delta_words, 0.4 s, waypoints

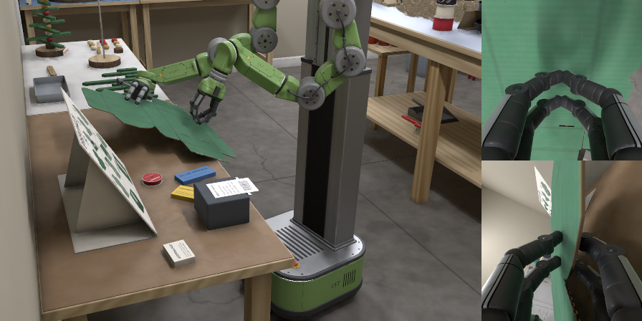R -372 639 1834, -5 -1 -100, -45 89 1, 0, tips 18 -5 147, 18 10 147, -18 7 147, -18 -8 147. L -143 691 1811, -43 89 -16, 83 46 32, 0, tips 18 5 145, 18 -4 146, -18 -5 146, -18 4 146. Base. Camera 1574, 0 42 91, 100 -1 0

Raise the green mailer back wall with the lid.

R right 3 up 1 away 1 tipnear 2 ccw 3 tipleft 9t500529479i500457467m500457465r500540468 L left 54 down 17 near 17 tipnear 1 tipleft 2t500472481i500541466m500542466r500459467 B500500500
